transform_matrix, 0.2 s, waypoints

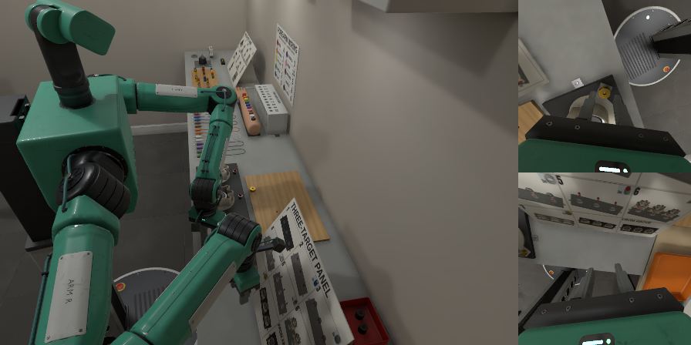R 337 -425 197, 0 0 -100, 15 -99 0, 38. L 324 -113 51, 0 0 -100, -74 67 0, 33. Base. Camera 215 -825 900, 29 73 -62, 94 -34 3
right matrix: 0.989 0.146 -0.004 0.337 0.146 -0.989 0.001 -0.425 -0.004 -0.002 -1.000 0.197; gripper: 0.038
left matrix: -0.670 -0.742 -0.002 0.324 -0.742 0.670 0.001 -0.113 0.001 0.002 -1.000 0.051; gripper: 0.033
base: 0.000 0.000 0.000

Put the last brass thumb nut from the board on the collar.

right matrix: 0.989 0.145 -0.002 0.336 0.145 -0.989 0.000 -0.424 -0.002 0.000 -1.000 0.198
left matrix: -0.507 -0.862 -0.002 0.362 -0.862 0.507 0.001 -0.075 0.000 0.002 -1.000 0.090
